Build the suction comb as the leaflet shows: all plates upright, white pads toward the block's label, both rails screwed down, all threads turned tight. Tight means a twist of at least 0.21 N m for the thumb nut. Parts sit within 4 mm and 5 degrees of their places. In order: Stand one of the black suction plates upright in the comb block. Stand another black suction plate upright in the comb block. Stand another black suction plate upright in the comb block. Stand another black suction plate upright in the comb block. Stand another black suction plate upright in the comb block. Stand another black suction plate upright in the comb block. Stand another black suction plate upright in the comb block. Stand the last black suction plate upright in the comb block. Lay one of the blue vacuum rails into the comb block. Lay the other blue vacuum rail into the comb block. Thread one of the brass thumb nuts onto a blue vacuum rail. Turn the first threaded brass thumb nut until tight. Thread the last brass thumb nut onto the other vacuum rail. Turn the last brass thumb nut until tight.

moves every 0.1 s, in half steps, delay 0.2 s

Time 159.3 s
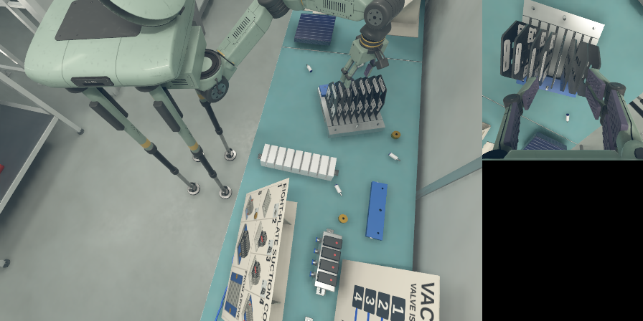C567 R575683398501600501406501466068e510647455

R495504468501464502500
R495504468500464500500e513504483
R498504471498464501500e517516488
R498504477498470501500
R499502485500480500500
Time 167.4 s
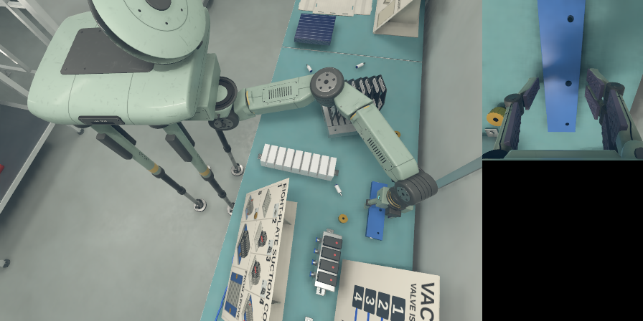C567 R589731295500600500596500472067e545664373

hold
hold
R500500500500500500460
R500500500500500500460
R500500500500500500460
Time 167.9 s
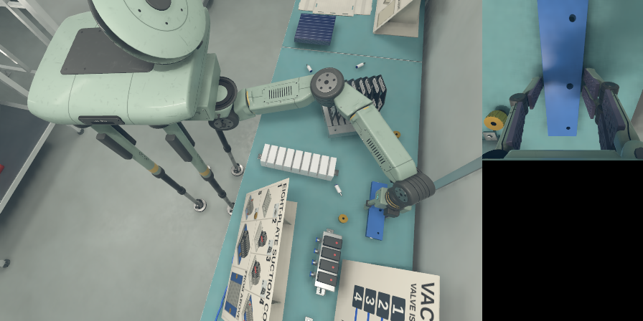C567 R589733295500600500596500472057e546665374

R500500500500500500490
R500500500500500500490
R500500500500500500490
hold
hold
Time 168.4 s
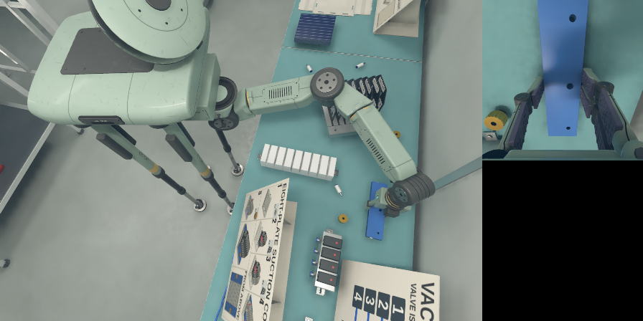C567 R589733295500600500596500472050e546665374

R500492500
R500484500
R500470500
R499460503
R499454509500508500500
R502454518500518500500
R501462527500528500500
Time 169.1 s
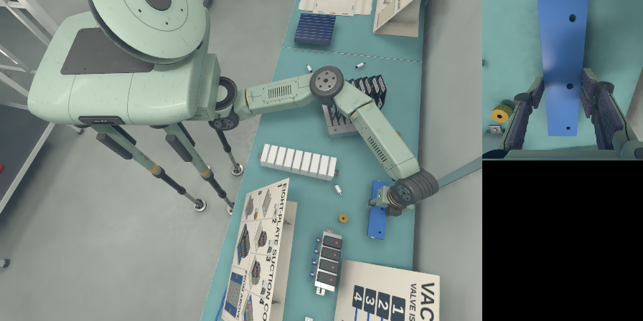C567 R589728295500600500596501472050e545662374

R499472534500534500500
R496478542501536502500
R495480546501536502500
R495482553501536502500e501506551
R495484559501536502500e503522558
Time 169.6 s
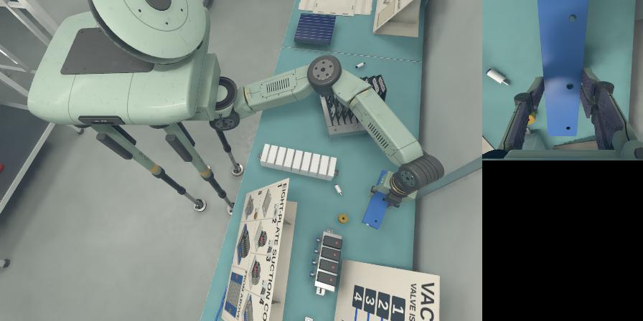C567 R589719303500600501586501448050e544659381

R498488566501538502500
R498490573501538502500
R496488573501536502500
R495490576503536501500
R494494579503536501500
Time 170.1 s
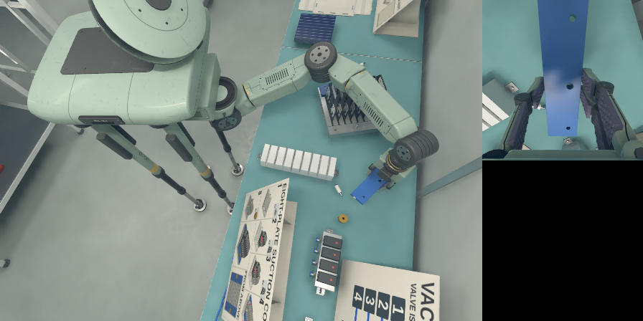C567 R588716319499600501563501422050e543661396

R495496582503536501500
R497498584500538500500
R499500583500538500500
R496502580501536502500
R494500574503532501500e476514553
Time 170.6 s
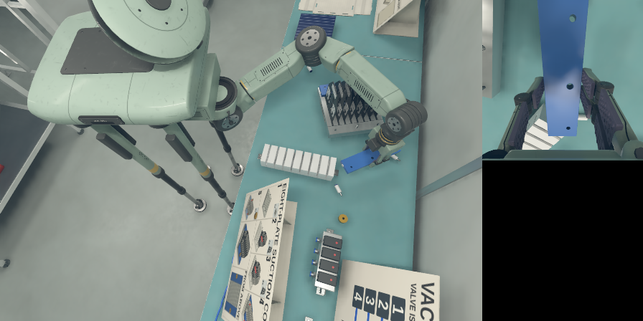C567 R586715340499600502533502406050e537661414

R494498568503522501500
R496500567503512501500
R496502561500506500500
R495502553
R495500540
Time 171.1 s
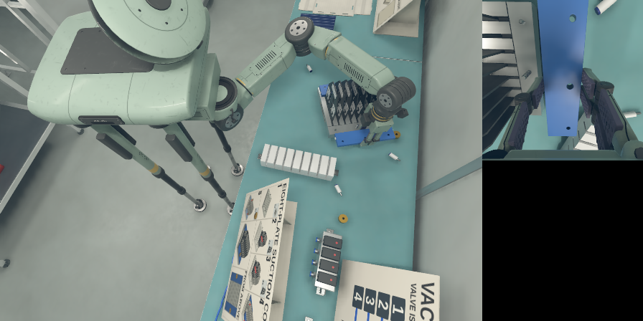C567 R585716360499600503509504400050e530664428

R497500529
R499500515
hold
hold
hold
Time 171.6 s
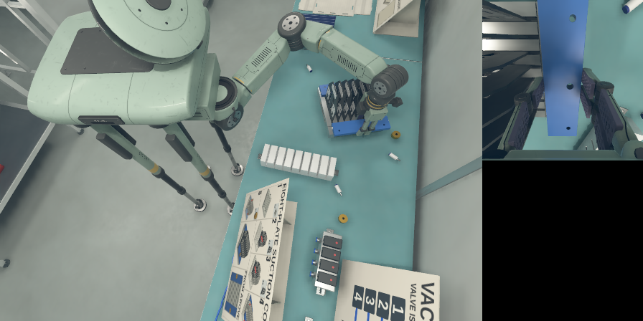C567 R584716369500600503508503400050e525665435

R501498504
R501500508502498499500
R500500513
R499500515
R499498515
R498498513
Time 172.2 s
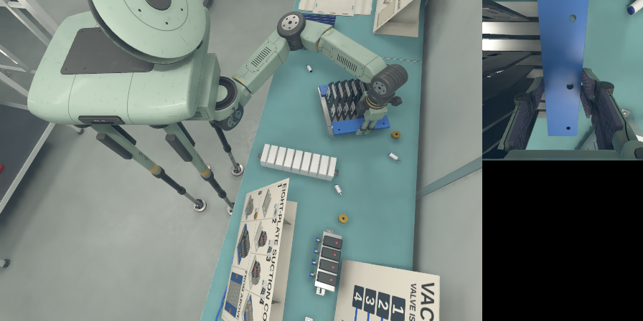C567 R584717371500600504509504400050e524665436

R500498513
R500498513
R500498513
R497498510
R498496505
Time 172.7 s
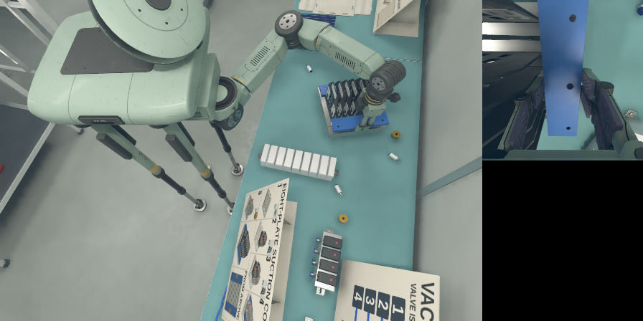C567 R584717375500600504509504400050e522665438

hold
hold
R500498500
hold
R500502500500502500500
R500506500
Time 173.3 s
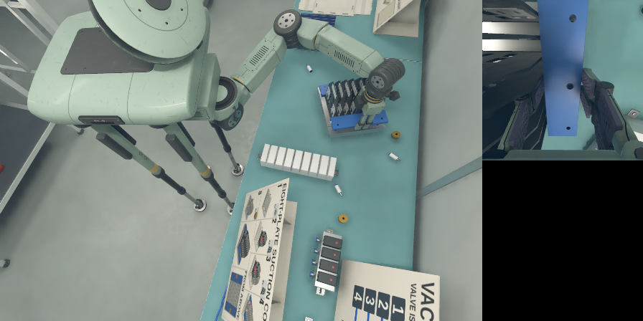C567 R584717376500600504509504400050e522665439

R500506500
R500506500
R500508500
R500510500
R500508500
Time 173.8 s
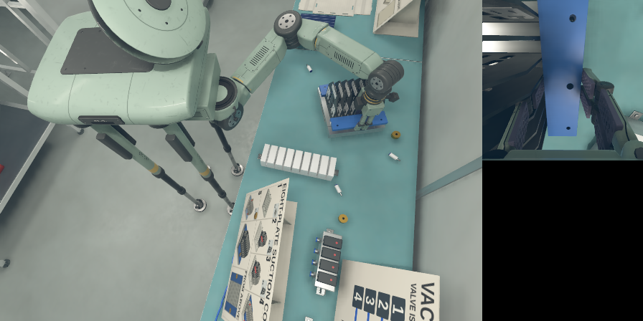C567 R584719376500600504508504400050e522666439

R498506501
R498504501
R500502500
R500500500
hold
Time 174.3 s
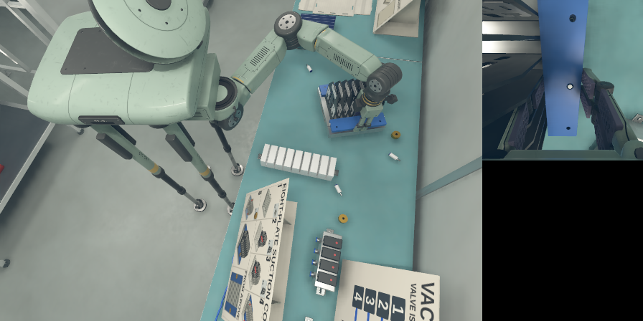C567 R584721376500600504508504400050e522667439

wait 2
R500500500
R500504500
R500506500
R500506500
R500506500
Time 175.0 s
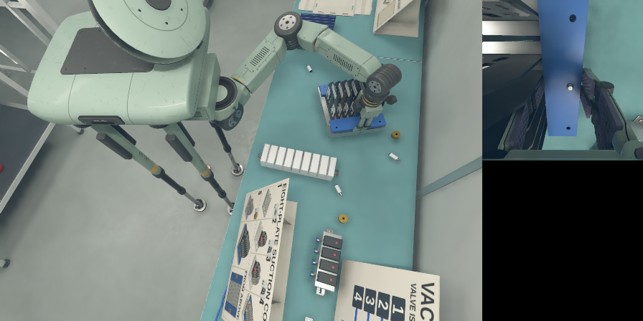C567 R584723376500600504508504400050e522668440

R500506500
R500506500
R500504500
R500502500
hold
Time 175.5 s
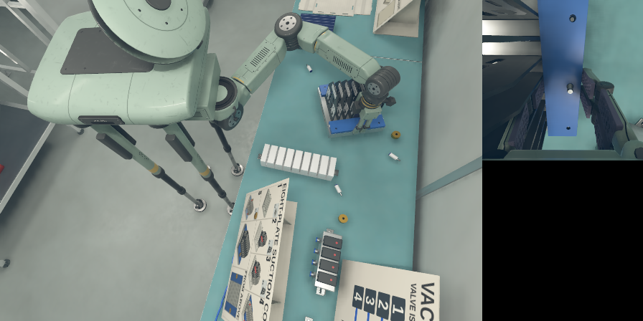C567 R584725376500600504508504400050e522669440

hold
R500504500500500500514
R500504500500500500506
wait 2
R500496500
R500490500
